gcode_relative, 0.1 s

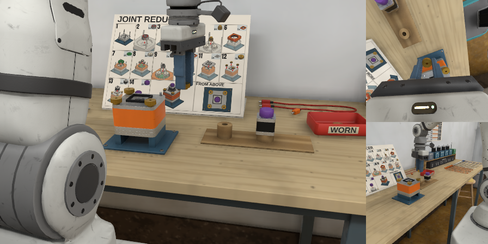R 501 -56 148, -1 0 -100, -96 28 1, 24. Base. Camera -222 -220 334, 91 21 -35, 22 -97 -1

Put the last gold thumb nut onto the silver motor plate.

G91 G1 X2.1 Y3.4 Z1.5 A0.0 B0.0 C4.3 S19.3
